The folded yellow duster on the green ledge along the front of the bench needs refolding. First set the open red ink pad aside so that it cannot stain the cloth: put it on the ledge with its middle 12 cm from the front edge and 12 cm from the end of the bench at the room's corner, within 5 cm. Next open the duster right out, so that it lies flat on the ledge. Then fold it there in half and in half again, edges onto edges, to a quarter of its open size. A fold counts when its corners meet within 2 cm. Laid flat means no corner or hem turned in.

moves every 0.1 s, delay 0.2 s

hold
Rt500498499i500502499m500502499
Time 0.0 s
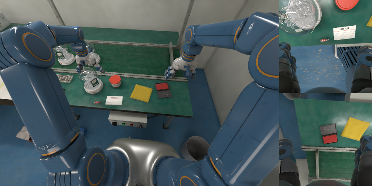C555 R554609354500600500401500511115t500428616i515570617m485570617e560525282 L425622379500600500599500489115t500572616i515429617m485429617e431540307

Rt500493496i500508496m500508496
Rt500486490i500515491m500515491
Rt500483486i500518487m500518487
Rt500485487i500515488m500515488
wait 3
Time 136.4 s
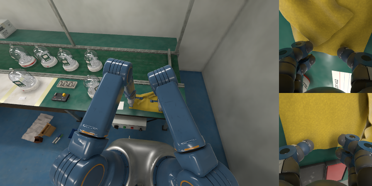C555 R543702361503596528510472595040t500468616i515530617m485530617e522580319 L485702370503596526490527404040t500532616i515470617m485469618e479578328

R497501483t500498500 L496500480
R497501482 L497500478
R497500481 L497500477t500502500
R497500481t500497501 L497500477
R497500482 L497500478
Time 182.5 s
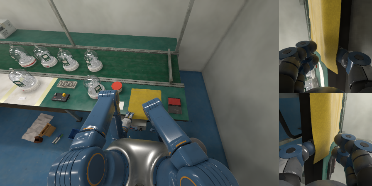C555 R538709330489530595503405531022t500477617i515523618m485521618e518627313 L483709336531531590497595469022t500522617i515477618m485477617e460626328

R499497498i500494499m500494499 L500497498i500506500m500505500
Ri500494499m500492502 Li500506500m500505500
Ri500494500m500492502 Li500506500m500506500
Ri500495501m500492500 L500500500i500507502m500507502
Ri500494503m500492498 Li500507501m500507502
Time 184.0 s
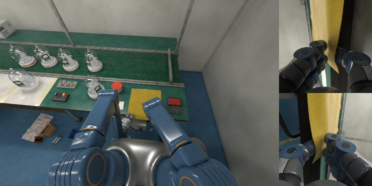C555 R538707330489530595503405531005t500478616i515506619m485506619e517626313 L483706336531530590497595469005t500521616i515494618m485494619e460625328

R500498500t500509496i500495498m500494497 L500498500
R500498500t500509496i500494497m500493497 Lt500497501i500501500
Rt500506497 Lt500495500
Rt500505498i500495497m500495497 Lt500494500
Rt500506498i500494496m500494496
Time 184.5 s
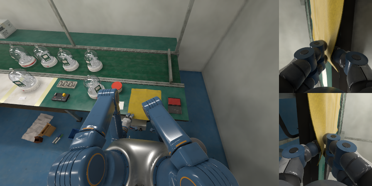C555 R538706330489530595503405531000t500486613i515503617m485503617e517626314 L483706336531531590497595469001t500517616i515494619m485494619e460624328

Lt500493499i500497501m500496501
Rt500506498 Lt500492499
Lt500492499m500496502
Lt500492498
L501498503t500493497i500502499m500501500
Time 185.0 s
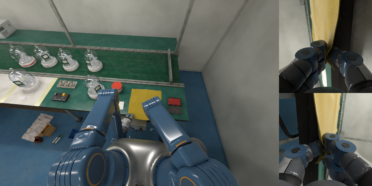C555 R538706330489530595503405530000t500487613i516502617m483501616e517626314 L483706335531531590497595468000t500513618i515494619m485493619e460624328

Lt500491494i500506497m500506497
Lt500488491i500509495m500510495
Lt500487492
Lt500487492i499509495m500508496
hold
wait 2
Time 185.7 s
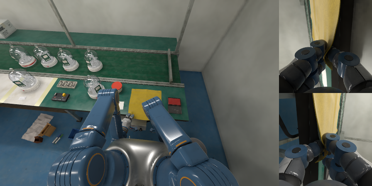C555 R538706330489530595503405530000t500487614i516502617m483501616e517626314 L483706335531531590497595468000t500510617i516495618m485494619e460624328

Lt500485492i499511494m500508496
hold
hold
Lt500485491m500509495
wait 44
R500492500497500501500 L500491504498500501500e503486505
R500483501492500501500 L500482505493500501500
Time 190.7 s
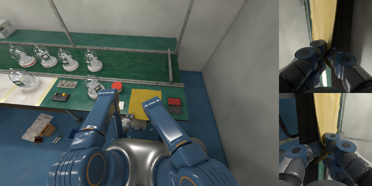C555 R538706330489530595503405530000t500488613i516502617m483502616e517626314 L483706335531531590497595468000t500509618i516494619m484494619e460624328

R500479503486500501500e490458509 L501478505487500501500t500487493i499511494m501508496
R501477503482500502500 L501477503482500502500t500490494i499509495m501505497
R501476503479500502500 L501477503480500502500t500490495i499508496
R500477504479500502500 L501477504479500502500t500489494i499509495m501506497
R500481504479500502500 L500480504478500502500t500488493i499510495m501507497
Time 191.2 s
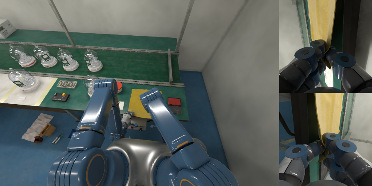C555 R538696331488551585505415552000t500488614i516502617m483502616e514601318 L483696337530551581494585448000t500509618i516493619m484494619e459599333

R500484503478500502500 L500484503478500502500t500487492i499511494m501508496
R500485503478500502500 L501485503479500502500i499512493m501509495
R501485503479500502500e514446491 L500485503479500503500t500486491i499512493m501510495
R501484504479500502500 L500485504478500503500
R500484504478500502500 L501484504478500502500
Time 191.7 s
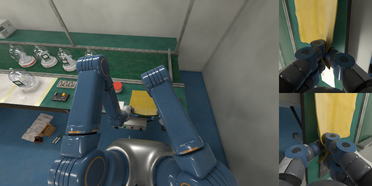C555 R538686333485580558509442581000t500488614i516502617m483502616e518570316 L483686339527580554492558419000t500508618i517493619m484493619e456566328

R500484504478500502500 L501483505479500502500
R501485504479500502500 L501484505479501502500
R502487504484500501500 L500488503484500502500t500487493i499511494m501508496
R501492503489500501500 L500491502489500501500t500487491i499512493m501509495
R499495502491500501500 L500493501491500501500t500489494i499509495m501506497
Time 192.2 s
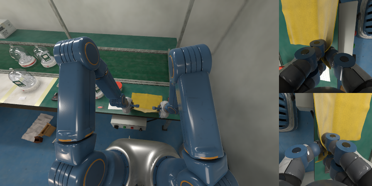C555 R538678335481595524510478597000t500488614i517502617m483502616e544549310 L483677342523595520490523403000t500508618i517493619m484494619e454550320

R500494503492500501500e584515489 L500494502491500501500t500492495i498508496m501505497
R503491505492500501500e574521487 L501493502491500501500
R502491503491500501500e552521490 L500492502491500501500
R499493501492500501500e527514495 L499494501493500501500t500491495
R498497500e510507498
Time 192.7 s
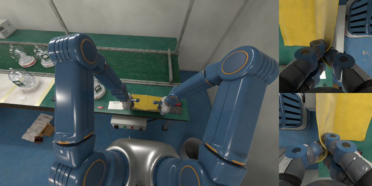C555 R538674337480598508511494599000t500487614i517502617m483502616e580555305 L483673343521598503490505401000t500508618i517494619m484494619e454548319

L500500500499501500500
hold
L500499499500500500500
hold
hold
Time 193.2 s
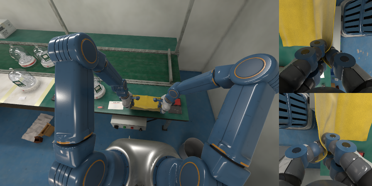C555 R538672338480598502511500599000t500487614i517502617m483502616e583557304 L484672344520598498489500401000t500509618i517494619m484494619e454548319

L500500500
hold
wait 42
R502503508 L501504508
R504507517501500500500 L503508517501500500500
R505511525502500500500 L504511526
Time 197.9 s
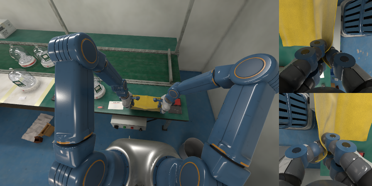C555 R539673339480598503511500599000t500487614i517502617m483502616e583558305 L484673345520598498489500401000t500508618i517494619m484493619e455549320

R506514530502500500500 L505513531502500499500
R507516531502500500500 L505516532503500499500
R506518530503500500500 L504518531503500500500
R505521528504500499500 L504521529504500500500
R504523526505500499500 L503523527505500499500
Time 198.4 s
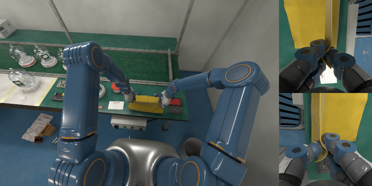C555 R542681355479598506511496599000t500487614i517502617m483502616e584570310 L486681361521598501489503401000t500508618i517494619m484493619e457561326

R502525525506500499500 L502526525506500499500t500490494m501506497
R502527522506500499500 L502527522506500500500t500489494i498509495
R502527516 L502526516t500488493i498510494m501507496
R502524510e500528504 L501524511t500487492i498511494m501508496
R501519506e500521502 L500519506t500489493i498510494
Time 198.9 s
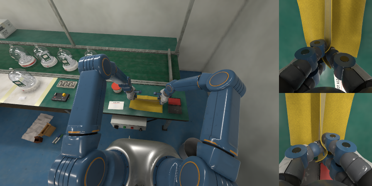C555 R544695367481597514510488599000t500487614i517502617m483502616e580585315 L488695374522597509489512401000t500508618i517493619m484493619e459577331

R500513504 L500513503t500488492i498511493m501509495
R500506502 L500507501t500489493i498511494m501508496
R501502500 Lt500492496i498508496m501505498
R501500499
hold
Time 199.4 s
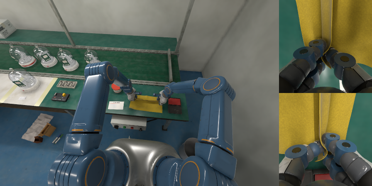C555 R544702369481597514510488599000t500487614i517502617m483502616e580592316 L488702376522597509489512401000t500508618i517493619m484493619e459584333

hold
Ri499495497m502496497
Rt500499499i499502501m502503501 Lt500499498i498501499m501499500
Rt500489502i499517503m502518503 Lt500513500i498487501m501487501
Rt500482502i498524501m502525501 Lt500522499i498478499m501479499
Rt500482502i499526500m502527500 Lt500523498i498477498m501478498
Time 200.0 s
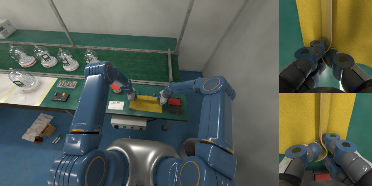C555 R544702369481597514510488599000t500486614i516504617m483503617e580592316 L488702376522597509489512401000t500509618i517492619m484492620e459584333

Rm501520500 Lt500517499i500481499m500482499
Rm500514500 Lt500509498i500488498m500488498
Ri500507500 Li500494499
Lt500502499m500497499
Li500498500
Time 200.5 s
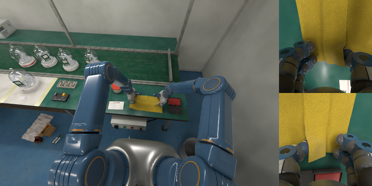C555 R544702369481597514510488599038t500468616i515529617m485528618e580592316 L488702376522597509489512401037t500531616i515471617m485471618e459584333

hold
R500499501 L500499501
R500499502 L500499502
R500499503502500500500 L501499503502500499500
R500499505504500500500 L501499505504500499500
R501498507506500500500 L500498507506500500500
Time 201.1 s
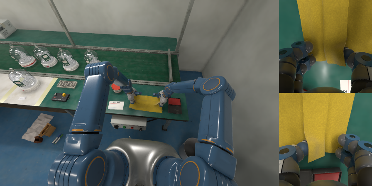C555 R544702370481597515510487599040t500468616i515530618m485530618e580592316 L488702376522597510489512401040t500532616i515470617m485470617e459584333

R501497508507500499500 L500497508507500500500
R501497509507500499500 L501497509507500499500
R500497511507500499500 L501498510506499499500
R501497511507500499500 L501497511507499499500
R501495510506500500500 L501494511507500499500
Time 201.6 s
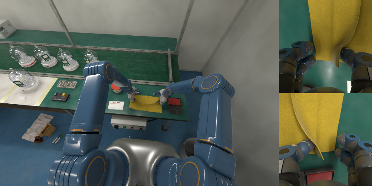C555 R544701374482595526510476596040t500468616i515530618m485531618e576589318 L489701381523595521489524403040t500532616i515470617m485470617e459584333

R501489507504500500500 L501489507
R500483503501500500500 L501483503
R499478497496500500500 L500478497497500501500
R500477493493500500500 L499477493493500501500
R500485495495500501500 L500484495
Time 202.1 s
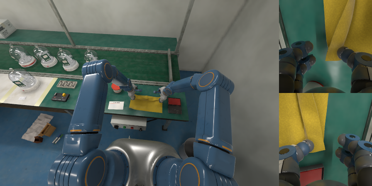C555 R545695378483593532510470595040t500468616i515530618m485531618e576583317 L489695385524593527490530405040t500532616i515470617m485470617e459578332

R500494498 L499495498498500500500
hold
hold
R504497498499500498500 L505499497499495500500t500503500i500497500m500497500
R509493495499501497500 L510499493498490501500t500509500i500491500m500491500
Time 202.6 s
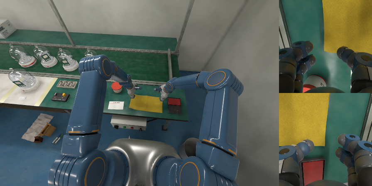C555 R545690376482595526510475596040t500468616i515530618m485531618e579582315 L489690383523595521490524404040t500532616i515470617m485470617e458575331

R514489492498501496500 L517499490497485502500t500514500i500486500m500486500
R518487489497501494500 L521499488495480502500t500517500i500482500m500482500
R521483487497502492500e501479494 L523498487495477502500t500519500i500480500m500480500
R523482485496502492500e502478492 L523498486495476502500t500519500i500480500m500480500
R524482483496502492500e502478491 L523499486495476503500
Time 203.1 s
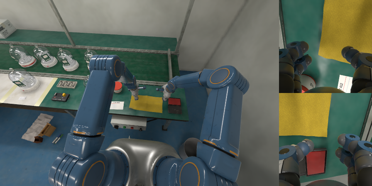C555 R551685372490597523510478597040t500468616i515530618m485531618e579573313 L497690379515597520515518403066t500545616i515456618m485457618e476572328

R524483481497501493500 L522501487495476503500
R525485478498501495500 L521502488495476502500
R523487477 L519503490495476501500
R522488475499500500500 L517504491495477500500
R522489474 L516506491495477500500
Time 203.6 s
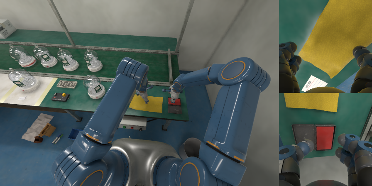C555 R565676362502598518511482598040t500468616i515530618m485531618e582561306 L509690372503599515557511419099t500561616i515440618m485440618e499574319

R521490474 L515507492495476499500
R520490475 L513508494496476499500
R519491477 L512509495496476499500
R516492479 L511509494496477499500
R514493482 L510508495497480499500
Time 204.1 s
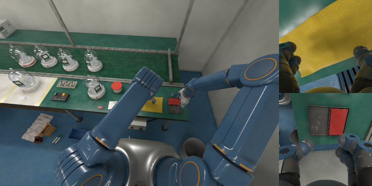C555 R576670348502598518510482598040t500468616i515530618m485531618e588551296 L517694368499600506587504452100t500562616i515439618m485440618e509582314

R512494485 L508507496497482499500
R510495487 L506506497498486499500
R508496490 L505504498498490499500
R505498495 L503502499499495500500
L500501499500498500500
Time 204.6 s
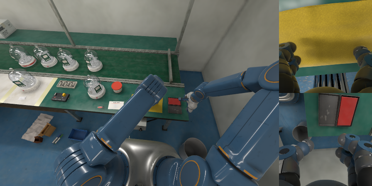C555 R583666340502598518510482598040t500468616i515530618m485531618e591547290 L522698366500600501599500484100t500562616i515439618m485440618e511588313

hold
hold
L500507500
L500514500
L500514500
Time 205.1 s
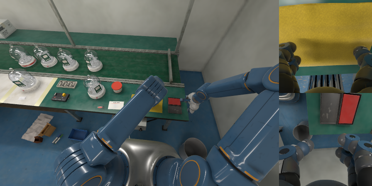C555 R584666339502598517510483598040t500468616i515530618m485531618e592547290 L522699365500600500599500487100t500562616i515439618m485440618e511589313

L500510499
L500505499
hold
hold
hold
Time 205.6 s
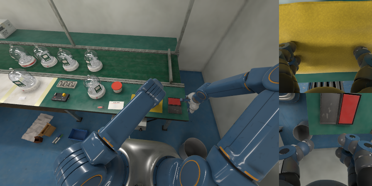C555 R584666339502598517510483598040t500468616i515530618m485531618e591547290 L522704365500600500599500487100t500562616i515439618m485440618e511593314

L500501500500501500500
L499501499500505500500
L498500498500508499500
L498501498500510499500i500501500
L498501498500511500500
L498501497500513500500m501500500
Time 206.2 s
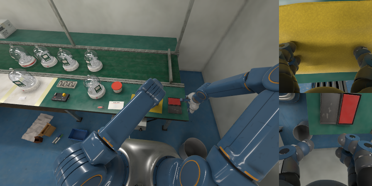C555 R584666339502598517510483598040t500468616i515530618m485531618e591547290 L522704365500600500598500479100t500562616i515439617m484439617e510592314

L497500497500516499500
L497500497500517499500i501501500
L497501497500517500500
L495501497500517500500
L492500498500516499500
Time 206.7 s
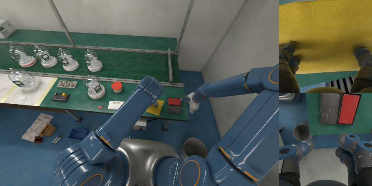C555 R584666339502598517510483598040t500468616i515530618m485531618e592547290 L520704363500600500588500453100t500562616i515439617m485439617e509590316

L494500499499510499500
hold
L500501500500500500500
hold
L499501500500501500500
